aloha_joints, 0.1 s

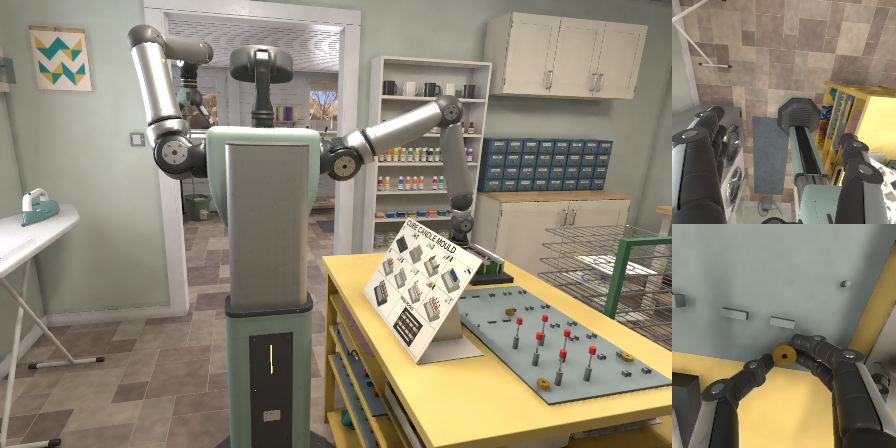R joints 18 122 -109 111 -1 10 -25, 13 -643 866, 0 1 -100, -26 97 1, 22, tips 0 -20 145, 23 17 146, 0 20 147, -23 101 131. L joints 161 17 -145 85 -84 66 -142, 509 226 1363, 0 0 -100, 0 -100 0, 126, tips 0 76 145, 23 -74 147, 0 -74 147, -23 -74 147. Torso joints 785. Base. Camera -1123 62 1432, 94 -23 -26, -23 -97 3
[2.805, 0.292, -2.528, 1.485, -1.459, 1.145, -2.487, 1.00, 0.000, 0.076, 0.145, 0.023, -0.074, 0.147, 0.000, -0.074, 0.147, -0.023, -0.074, 0.147, 0.308, 2.136, -1.898, 1.936, -0.021, 0.172, -0.442, 0.18, 0.000, -0.020, 0.145, 0.023, 0.017, 0.146, 0.000, 0.020, 0.147, -0.023, 0.101, 0.131, 0.785, 0.000, 0.000, 0.000]

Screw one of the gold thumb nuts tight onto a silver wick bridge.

[2.805, 0.291, -2.529, 1.484, -1.459, 1.145, -2.488, 1.00, 0.000, 0.076, 0.145, 0.023, -0.074, 0.147, 0.000, -0.074, 0.147, -0.023, -0.074, 0.147, 0.309, 2.135, -1.899, 1.936, -0.019, 0.167, -0.442, 0.02, 0.000, -0.009, 0.141, 0.023, 0.009, 0.144, 0.000, 0.010, 0.143, -0.023, 0.095, 0.136, 0.785, 0.000, 0.000, 0.000]
